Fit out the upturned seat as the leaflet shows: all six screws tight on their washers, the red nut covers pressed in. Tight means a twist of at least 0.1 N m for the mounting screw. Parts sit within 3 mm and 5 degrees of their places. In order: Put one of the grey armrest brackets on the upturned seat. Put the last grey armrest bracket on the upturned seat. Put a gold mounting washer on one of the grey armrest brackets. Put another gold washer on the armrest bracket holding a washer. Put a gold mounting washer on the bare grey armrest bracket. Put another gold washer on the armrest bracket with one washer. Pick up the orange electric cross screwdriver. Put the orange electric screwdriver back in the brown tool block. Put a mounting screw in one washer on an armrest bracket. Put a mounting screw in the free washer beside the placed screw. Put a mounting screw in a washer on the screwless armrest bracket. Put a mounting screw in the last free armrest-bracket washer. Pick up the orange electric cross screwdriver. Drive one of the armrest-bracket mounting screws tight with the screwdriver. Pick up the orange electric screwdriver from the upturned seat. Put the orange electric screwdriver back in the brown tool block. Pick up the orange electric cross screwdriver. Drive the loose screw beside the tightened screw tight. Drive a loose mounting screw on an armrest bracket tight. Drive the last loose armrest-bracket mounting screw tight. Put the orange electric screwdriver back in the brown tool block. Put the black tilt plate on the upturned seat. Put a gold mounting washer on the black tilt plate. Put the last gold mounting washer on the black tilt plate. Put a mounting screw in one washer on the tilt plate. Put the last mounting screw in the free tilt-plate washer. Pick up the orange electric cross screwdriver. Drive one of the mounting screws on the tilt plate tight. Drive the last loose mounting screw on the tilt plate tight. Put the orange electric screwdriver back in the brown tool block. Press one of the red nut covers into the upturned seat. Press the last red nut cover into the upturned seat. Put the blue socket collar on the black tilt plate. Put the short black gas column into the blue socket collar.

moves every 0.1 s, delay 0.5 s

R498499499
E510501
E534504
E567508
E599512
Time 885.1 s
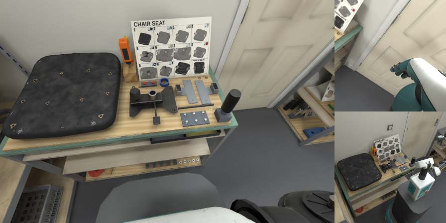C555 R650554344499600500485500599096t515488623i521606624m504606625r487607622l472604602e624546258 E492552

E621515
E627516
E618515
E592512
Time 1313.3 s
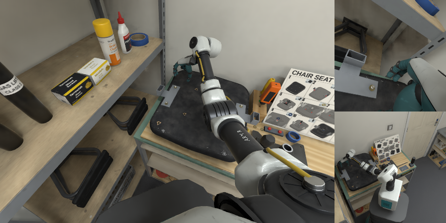C551 R520621413494600500424496565067t515506624i524587625m506588625r490541566l479539559e542594321 E480550

R534483498500517498500
R535482497500518498500
R534481496499518499500
R534481496500517499500
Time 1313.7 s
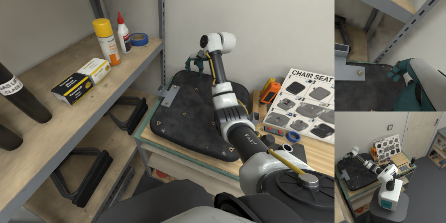C551 R535614411496600500443497582067t515506624i524587625m506588625r490541566l479539559e552597318 E480550

R531483497500516499500
R526485497500514499500
R518488497500510499500
R513491498500507499500
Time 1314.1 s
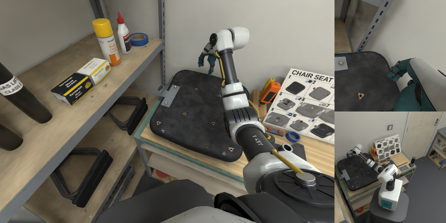C551 R549607411497600501466498594067t515506624i524587625m506588625r490541566l479539559e559596317 E480550

R507494498
hold
hold
hold
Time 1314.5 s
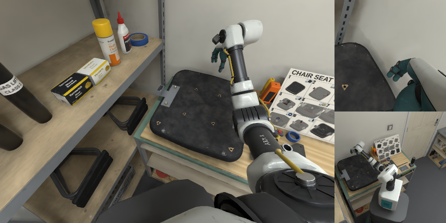C551 R562601410498600501488499599067t515506624i524587625m506588625r490541566l479539559e565594317 E480550

B497499498
B487497490
B474493479
B462490469
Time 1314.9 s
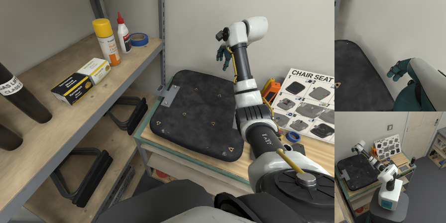C551 R566599410499600501494499600067t515506624i524587625m506588625r490541566l479539559e566593317 E480550

B454489463
B452489462
B456490464
B465492471
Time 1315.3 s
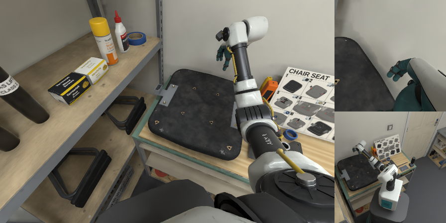C551 R569600408500600500495500600067t515506624i524588625m506588625r490541566l479539559e568592315 E480550

R493501505 B476494481
B490497492
hold
hold
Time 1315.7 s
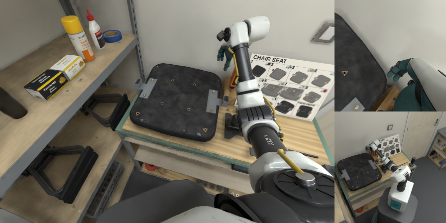C552 R574598403499600502498498600067t515506624i524587625m506588625r490541566l479539559e568592314 E480550

hold
hold
hold
hold
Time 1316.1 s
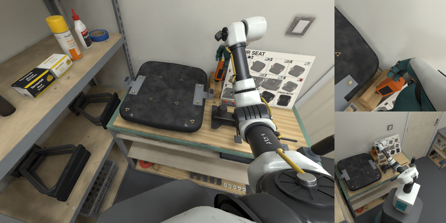C551 R570599410499600502496498600067t515506624i524587625m506588625r490541566l479539559e567593318 E480550

hold
hold
hold
hold
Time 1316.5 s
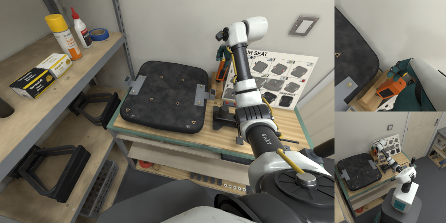C551 R570598409499600501495499600067t515506624i524587625m506588625r490541566l479539559e569591316 E480550

R503498503500502500500
R508499509500505500500
R512499517500508500500
R515500523500510500500
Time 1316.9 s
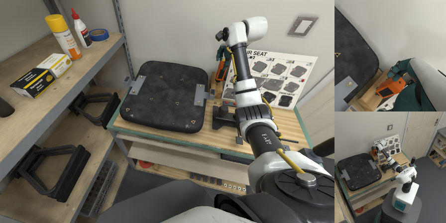C550 R569598410499600501495499600067t515506624i524587625m506588625r490541566l479539559e568591317 E480550

R517500526500511500500
R517502526500511499500
R514510520500509499500
R508520512501506499500
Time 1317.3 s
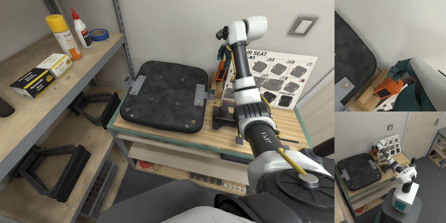C550 R572598412499600501499499600067t515506624i524587625m506588625r490541566l479539559e567590318 E480550

R504528505
R502531500
R501529498
R499525498
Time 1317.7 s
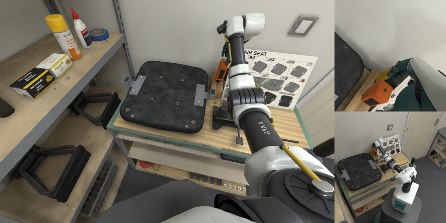C550 R579600423499600500514500599067t515506624i524588625m506588625r490541566l479539559e560580325 E480550

R499518498
R499513497
R499506497
hold
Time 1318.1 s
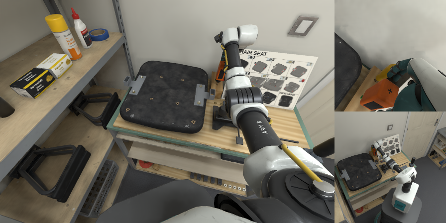C550 R581611426499600500518500598067t515506624i524588625m506588625r490541566l479539559e559580325 E480550

hold
hold
Rt500507500i500494500m500495500
hold
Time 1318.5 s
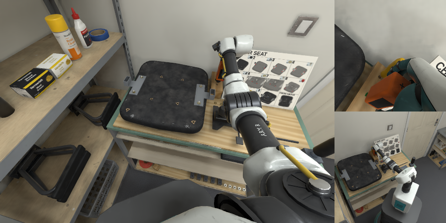C550 R581619425500600501518499598067t515506624i524588625m506588625r490541566l479539559e559583324 E480550

Ri500494500m500495500
Rt500505500i500495500m500495500
Rt500504500i500495500m500495500
Rt500504500i500495500m500495500
Rt500504500i500495500m500495500
Rt500504500i500495500m500495500
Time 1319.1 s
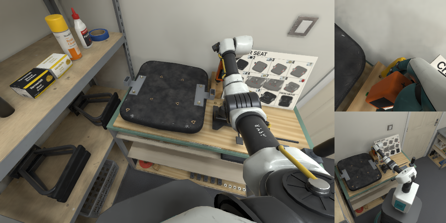C550 R580620425500600501518499598058t515510624i524583625m506584625r490541566l479539559e559584323 E480550

Rt500504500i500495500m500495500
Rt500504500i500495500m500495500
Rt500499500i499500500m500495500
Rt500501500i499500500m501500500
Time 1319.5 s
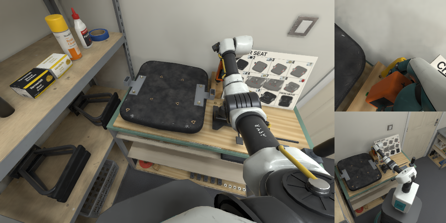C550 R580620425500600501518499598047t515515624i524577625m506579625r490541566l479539559e559584323 E480550

Rt501514498i499494499m500495499r500500499l500500499
Rt502528493i499487497m500490496r500500497l500500497
Rt503535489i498483495m499484494
Ri498483495r500500497
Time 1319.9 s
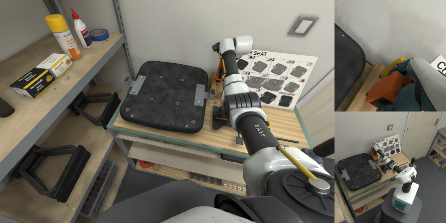C550 R580620425500600501518499598039t515518624i524572625m506573625r490541566l479539559e559584323 E480550

Rt503533489i498481495m499483494r500500497l501501498
Rl501501498
Rr500500497l501501498
Rr500500497l500500498
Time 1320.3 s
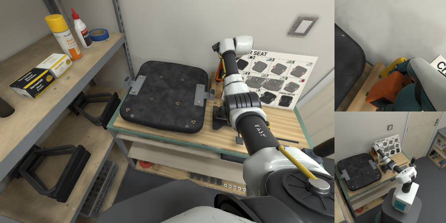C550 R580620425500600501518499598036t515520624i524572625m506572625r490540564l479539557e559584323 E480550

hold
Rr500501497l500500498
R499495498
R499493498
R499490499r500501499l500501499
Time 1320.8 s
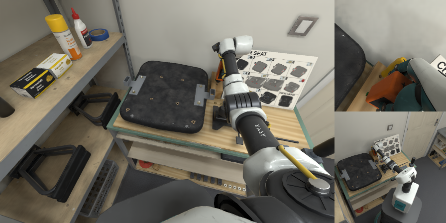C550 R580620425499600501518499598036t515521624i523571625m506571625r490540560l479540554e559584323 E480550

R500486498
R499482498
R499477498r500501499l500501499
R500473498
R501470497
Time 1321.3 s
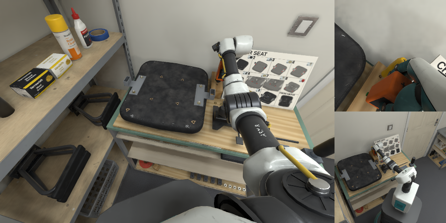C550 R580619425499600501518500598036t515521624i523571625m506571625r490541557l479540552e559584323 E480550

R500468497
R499466498
R499467498
R498469498
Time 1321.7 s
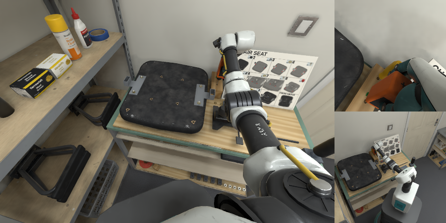C550 R580614425499600501518499598036t515521624i523571625m506571625r490542557l478541551e559582324 E480550

R498480498
hold
hold
hold
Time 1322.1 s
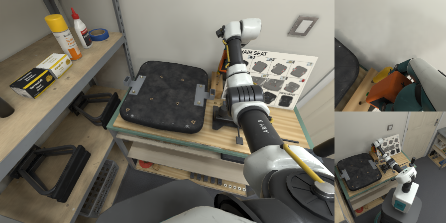C550 R581602425500600501518499598036t515521624i523571625m506571625r490543556l478542551e559578326 E480550

hold
R494495496500497500500
R489495494500493500500
R482494492500489501500
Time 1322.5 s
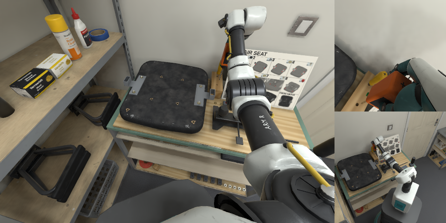C550 R580595425500600501518499598036t515521624i523571625m506571625r490543556l478542551e558573328 E480550

R477494491500486501500
R474493490501485501500
R471494489501484501500
R468494489501484502500
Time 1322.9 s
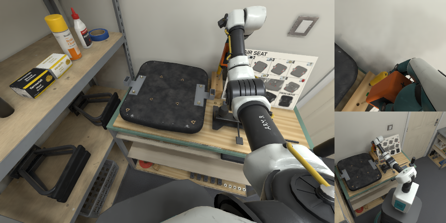C550 R579595425500600501515499599036t515521624i523571625m506571625r490543556l478542551e558574327 E480550

R467496490500486502500
R470499490500490501500
R475501491
R481502492
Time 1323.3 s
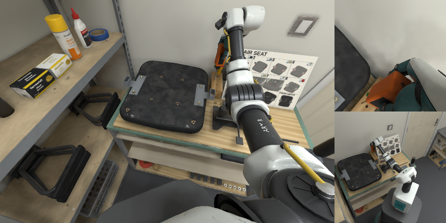C550 R570594422499600501496499600036t515520624i523571625m506571625r490543556l478542551e558578326 E480550

R487501493
R494499495
R498498497
hold
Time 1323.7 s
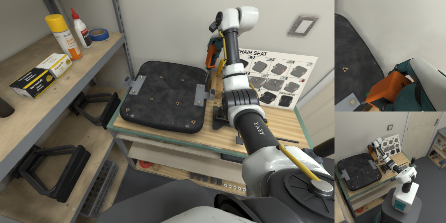C550 R557594419497600501479498598036t515520624i523571625m506571625r490543556l478542551e557582325 E480550

hold
hold
R499498499
R499499499
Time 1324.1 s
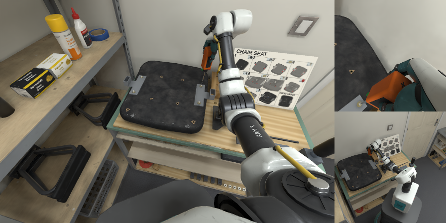C550 R553595417497600501478498598036t515520624i523571625m506571625r490543556l478542551e555586323 E480550

R499500499
R499500499
hold
hold
hold
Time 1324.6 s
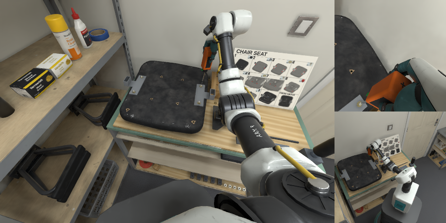C550 R553595417497600501478498598036t515520624i523571625m506571625r490543556l478542551e555586323 E480550

hold
hold
hold
hold
hold
R500496498
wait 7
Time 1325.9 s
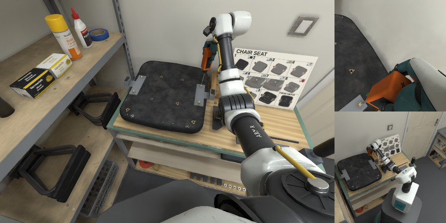C550 R553596417497600501478498598036t515520624i523571625m506571625r490543556l478542551e555586323 E480550

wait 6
R499498498
hold
R499499498
hold
R499499498
R499499498
R499499498
R500499499
R500499499
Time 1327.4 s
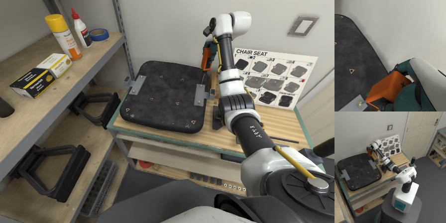C550 R553597417497600501479498598036t515520624i523571625m506571625r490543556l478542551e555586323 E480550

R499499498
R499499498
R499499498
hold
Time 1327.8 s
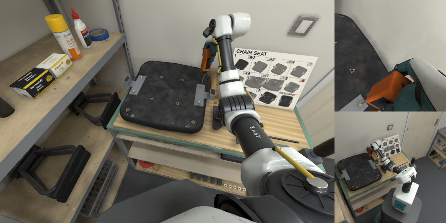C550 R553597417497600501479498598036t515520624i523571625m506571625r490543556l478542551e555587323 E480550

R499500498
hold
R499497499
hold
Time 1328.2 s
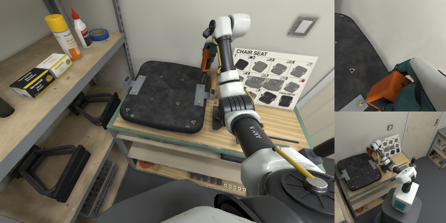C550 R553598418497600501479498598036t515520624i523571625m506571625r490543556l478542551e555587323 E480550

hold
R500497498
hold
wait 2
R499498498
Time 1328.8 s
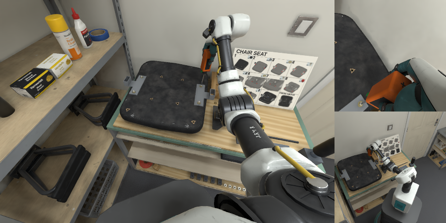C550 R553598418497600501478498598036t515521624i523571625m506571625r490543556l478542551e555587323 E480550

hold
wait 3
R499499499
hold
hold
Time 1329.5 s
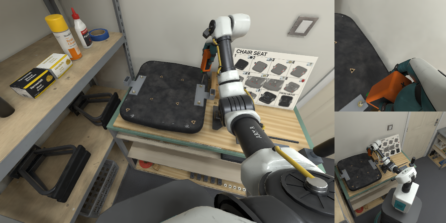C550 R553598418497600501479498598036t515521624i523571625m506571625r490543556l478542551e555587323 E480550

R499498498
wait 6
R500498499
hold
hold
hold
R499496498
hold
R499495499
R500494499
R499493498
hold
R499496498
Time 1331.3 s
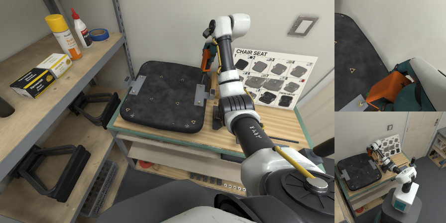C550 R553598418497600501479498598036t515520624i523571625m506571625r490543556l478542551e555587323 E480550

hold
hold
hold
hold
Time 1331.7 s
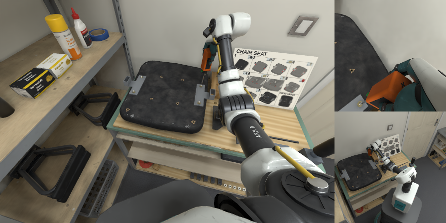C550 R553597417497600501479498598036t515520624i523571625m506571625r490543556l478542551e555586323 E480550

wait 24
R501497497501500501500
hold
R501497496501500501500
R500497497
hold
hold
hold
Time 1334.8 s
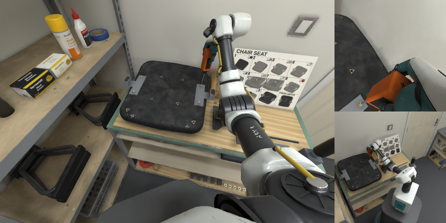C550 R553597417496600502479497598036t515520624i523571625m506571625r490543556l478542551e555587323 E480550

hold
hold
hold
hold
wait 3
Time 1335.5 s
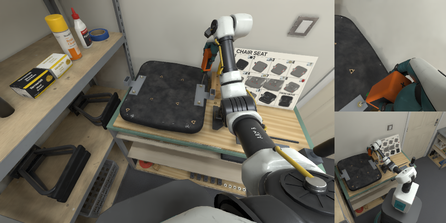C550 R554597417495600502479497598036t515520624i523571625m506571625r490543556l478542551e556587322 E480550

hold
hold
hold
hold
hold
hold
hold
hold
hold
hold
hold
hold
hold
R499497498
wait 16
R499498498
R499499498
R499499498
R499499499
hold
R499499498
R499499498
hold
hold
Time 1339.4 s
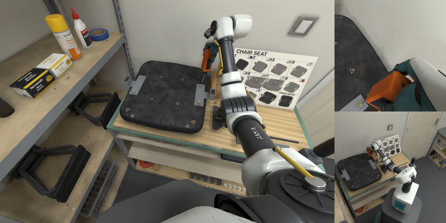C550 R554598417495600502479497598036t515520624i523571625m506571625r490543556l478542551e556588322 E480550

R499499499
hold
R499497498
R500497498
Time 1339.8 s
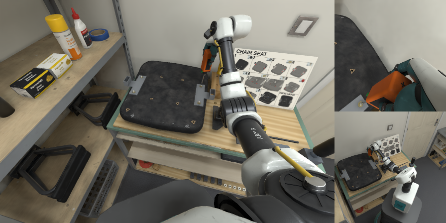C550 R553598417495600502479497598036t515520624i523571625m506571625r490543556l478542551e556588322 E480550

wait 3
R499498498
R499499499
R499501499
hold
R499502498
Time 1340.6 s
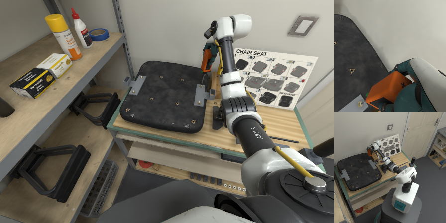C550 R554598417495600502479497598036t515520624i523571625m506571625r490543556l478542551e556588322 E480550

hold
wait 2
R499503499
hold
hold
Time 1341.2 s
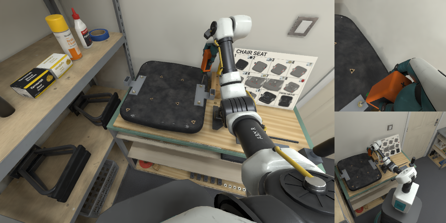C550 R554598417495600503479496598036t515521624i523571625m506571625r490543556l478542551e556588322 E480550

hold
hold
hold
hold
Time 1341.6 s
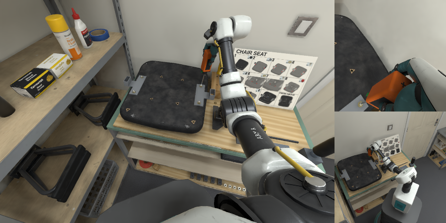C550 R554598418495600503479496598036t514521624i523571625m506571625r490543556l478542551e557588322 E480550

hold
R499497499
hold
hold
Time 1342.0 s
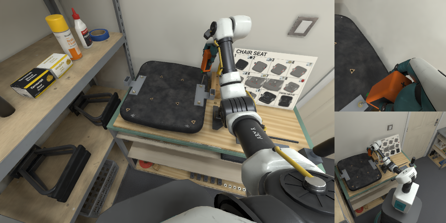C550 R554598418495600503479496598036t514521624i523571625m506571625r490543556l478542551e556588323 E480550

hold
hold
R500498498
R500500499
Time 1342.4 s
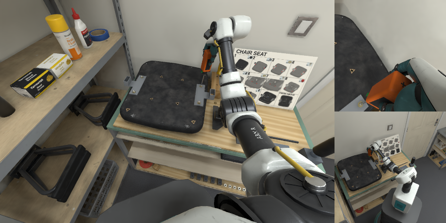C550 R554598418495600502479497598036t514520624i523571625m506571625r490543556l478542551e556588323 E480550

hold
R499501499
R499502499
hold
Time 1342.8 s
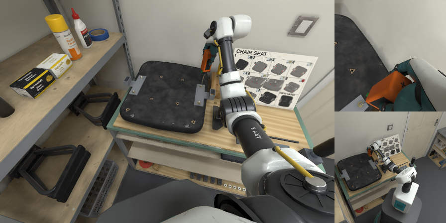C550 R553598417495600502479497598036t515520624i523571625m506571625r490543556l478542551e556588322 E480550

hold
hold
R499502498
R498503498
hold
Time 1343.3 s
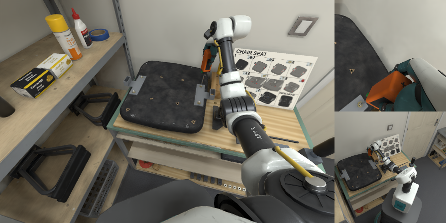C550 R554599418495600502479497598036t514520624i523571625m506571625r490543556l478542551e556588323 E480550

R499502499
hold
R499502499
hold
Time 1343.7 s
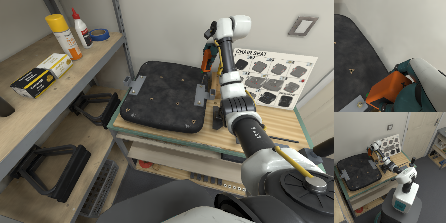C550 R554599418495600502479497598036t514520624i523571625m506571625r490543556l478542551e556588323 E480550

R499503498
hold
R499502498
hold
